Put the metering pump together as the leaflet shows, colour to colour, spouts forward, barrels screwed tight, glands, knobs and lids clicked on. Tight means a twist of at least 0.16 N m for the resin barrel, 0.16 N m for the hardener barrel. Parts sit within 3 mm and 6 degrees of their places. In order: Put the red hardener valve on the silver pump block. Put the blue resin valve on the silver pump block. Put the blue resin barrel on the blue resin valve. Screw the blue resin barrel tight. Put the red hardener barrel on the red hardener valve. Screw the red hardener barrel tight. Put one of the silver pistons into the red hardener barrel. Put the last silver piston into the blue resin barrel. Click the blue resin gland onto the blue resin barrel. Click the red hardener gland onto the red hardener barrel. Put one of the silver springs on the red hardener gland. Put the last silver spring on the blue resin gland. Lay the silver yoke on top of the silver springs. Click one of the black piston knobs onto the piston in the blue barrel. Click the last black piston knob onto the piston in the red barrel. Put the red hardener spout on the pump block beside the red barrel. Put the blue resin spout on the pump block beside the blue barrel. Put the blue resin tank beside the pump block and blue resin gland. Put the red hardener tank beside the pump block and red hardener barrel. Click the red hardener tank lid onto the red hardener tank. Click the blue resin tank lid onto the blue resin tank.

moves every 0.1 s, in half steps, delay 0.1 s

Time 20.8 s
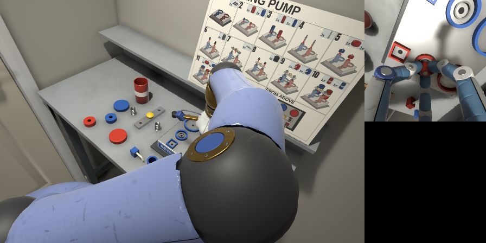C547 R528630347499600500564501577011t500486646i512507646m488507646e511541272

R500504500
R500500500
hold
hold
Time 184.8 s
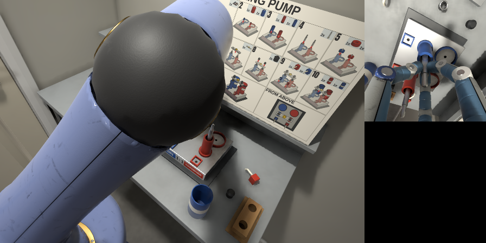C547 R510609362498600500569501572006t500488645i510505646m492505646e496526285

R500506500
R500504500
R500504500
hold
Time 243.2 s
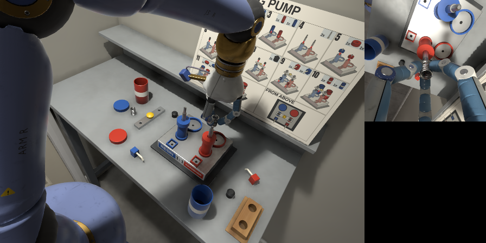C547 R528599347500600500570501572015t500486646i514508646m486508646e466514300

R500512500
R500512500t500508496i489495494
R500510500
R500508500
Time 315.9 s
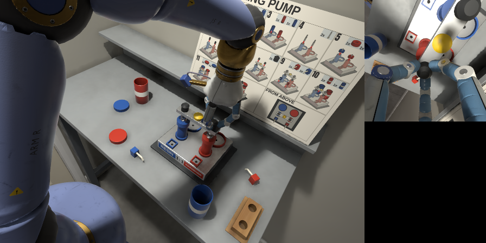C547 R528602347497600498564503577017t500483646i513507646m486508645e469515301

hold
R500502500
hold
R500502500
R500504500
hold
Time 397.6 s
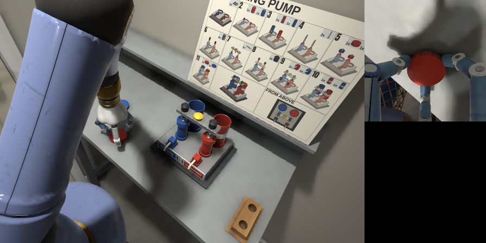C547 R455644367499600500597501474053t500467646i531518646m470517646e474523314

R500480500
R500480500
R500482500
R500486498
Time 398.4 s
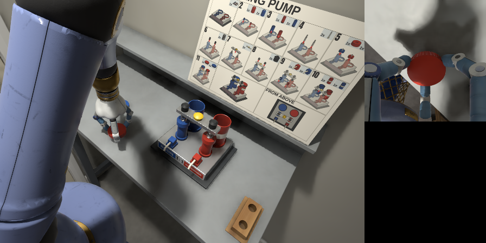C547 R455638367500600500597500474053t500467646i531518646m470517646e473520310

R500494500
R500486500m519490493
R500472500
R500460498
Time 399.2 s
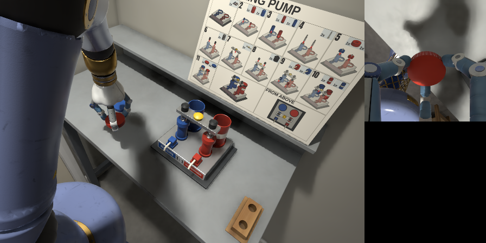C547 R456623367500600501597500475053t500468646i531518646m470518646e469515302

R544428500
R558436502
R568444502
R572450502
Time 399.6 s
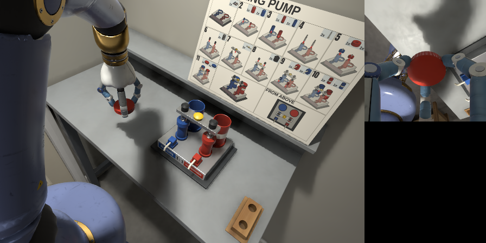C547 R466608368499600501597501475053t500468646i531518646m470518646e466512294

R574450502e519504491
R573452500i481487493m519491493
R575454498
R575458498
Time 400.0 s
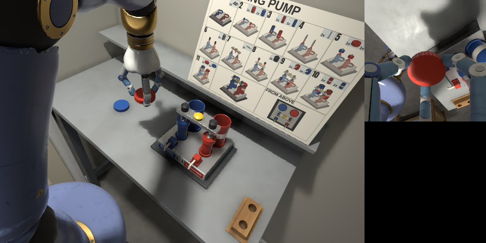C547 R482597368499600500597501475053t500468646i531518646m471518646e469512291

R579466495
R582476489
R583486485e539516497
R585494482
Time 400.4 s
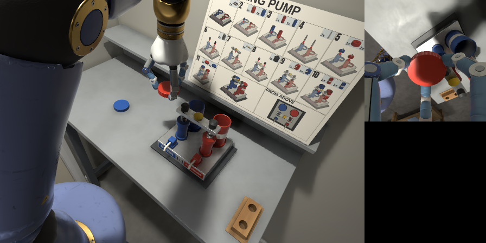C547 R499591367499600500597501475053t500468646i531518646m471518646e474514291

R586500480498500498500
R586502480
R585502482i480489493
R585502482
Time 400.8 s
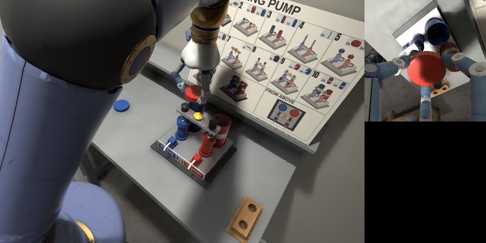C547 R518591363499600500597500475053t500468646i531518646m471518646e482518290

R583510483e546530500
R575522484
R558542488
R533556493
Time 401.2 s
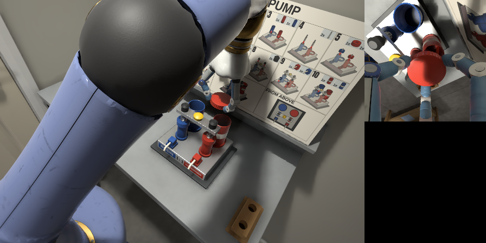C547 R535594360499600499597501475053t500468646i531518646m471518646e492524291

R515554496
R504544499
R500530500
R498518500
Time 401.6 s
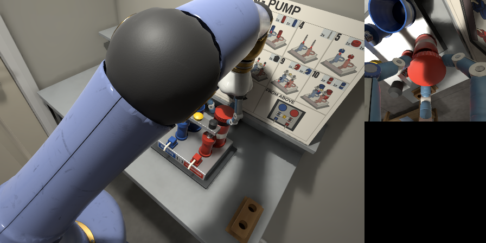C547 R538605359500600499597500475053t500468646i531518646m471518646e496527292

R500508500
hold
hold
hold
R498502500t500513496m518489494
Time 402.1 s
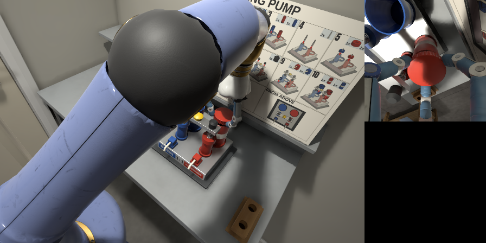C547 R538607359500600499597500475053t500468646i531518646m471518646e496528292

R498504500
R500506500i479489493
R500506500
R500506500
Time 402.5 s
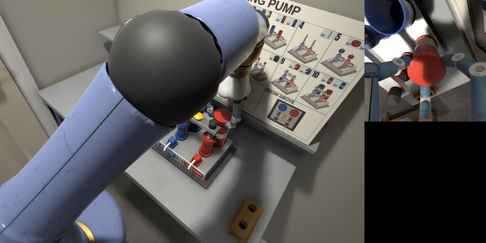C547 R538608359500600499597500475053t500468646i531518646m471517646e496528292

R500506500
R500506500
R500504500
R500502500
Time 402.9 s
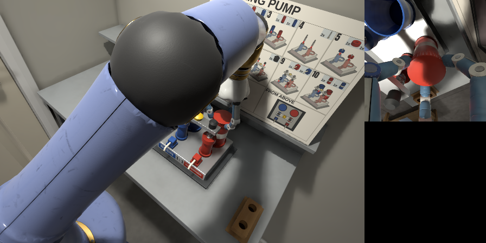C547 R538609359500600499597500475053t500468646i531519646m470517646e497528292

R500502500
R500502500i480488492m519491493
R500502500
R498502500
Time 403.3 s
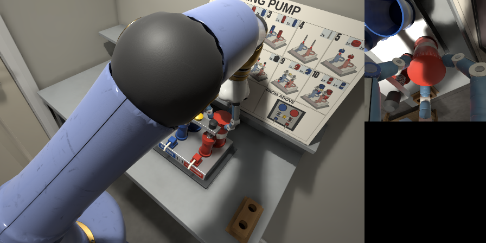C547 R538610359500600499597500475053t500468646i531518646m470517646e497528292

R500502500
R500502500
R500502500
R500502500
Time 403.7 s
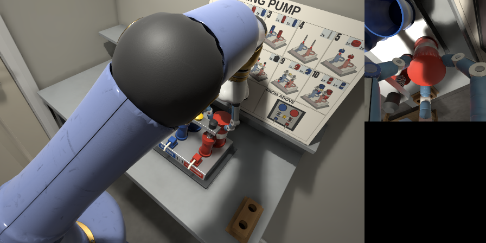C547 R538610359500600499597500475053t500468646i531518646m471518646e497528292

R500502500
R500504500
hold
R500502500
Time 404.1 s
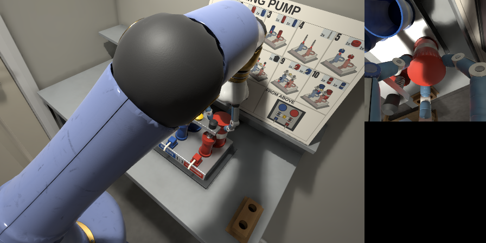C547 R538611359500600500597500475053t500468646i531518646m471518646e497528292

R500502500
R500504500
hold
R498502500
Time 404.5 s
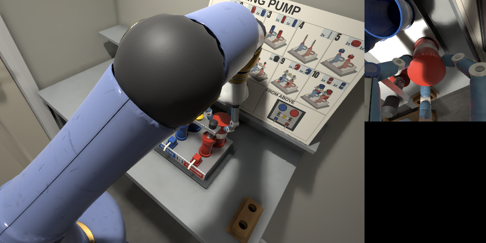C547 R538612359500600500597500475053t500468646i531518646m471518646e497529292

hold
R500502500
hold
R500504500
hold
R500500500
hold
R500500500
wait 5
R500502500
hold
R500504498
hold
R500506500
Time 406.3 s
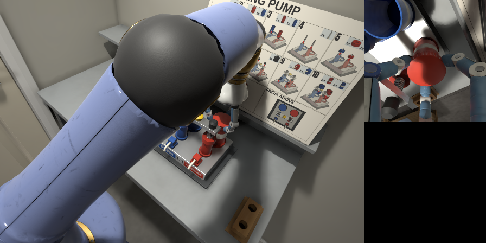C547 R537612359500600500597500475052t500468646i531518646m471517646e497529292

hold
R500506500
R500508500
hold
R500508500
hold
R500510500
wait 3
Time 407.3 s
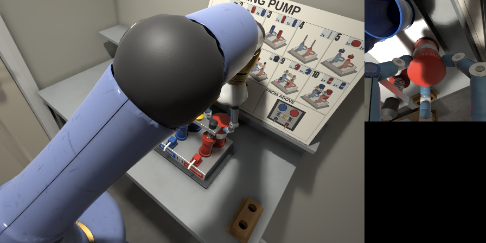C547 R538612359500600500597500475052t500468646i531518646m471518646e497529292

R500506500
R500504500
R500502500
hold
R500502500
hold
Rt501513496m518492494
hold
Rt501510497i484492495m513494496
Rt500503499i495497499m505498499
Rt500499500i501500500m499500500
Rt500499500i501500500m499500500
Rt500498500i501501500m499501500
Rt500498500i501501500m498501500
Rt500493500i505503500m495503500
Rm495503500
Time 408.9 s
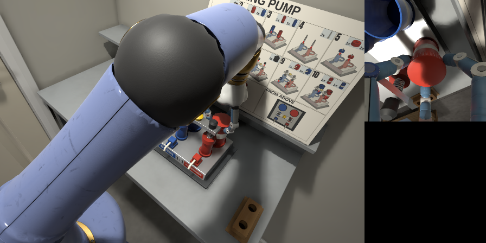C547 R538613359500600500597500475058t500465646i533520646m469519646e497529292

Rt500495500m496502500
Ri501500500
Ri499499500
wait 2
R500492500
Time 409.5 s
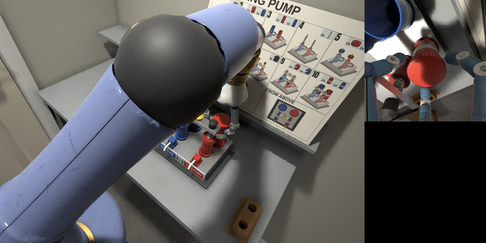C547 R538613359500600500597500475068t500459646i537521646m464521646e497529292

R500486500
R498474500
R498462500
R495446503
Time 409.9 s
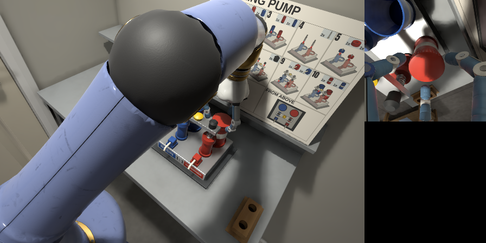C547 R537608359500600500597500475068t500459646i536521646m464521646e496528292

R489440509
R471444522
R453458534
R441476544e485494518
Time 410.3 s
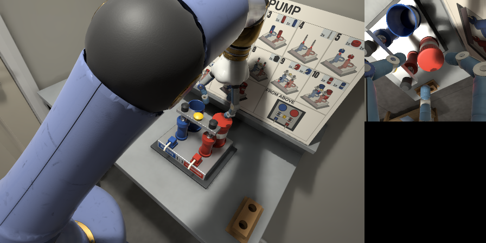C547 R533597362500600500597500475068t500459646i536521646m464521646e492525293

R435492547500498502500
R432498549500496502500
R432500549500496500500
R432500549500496500500
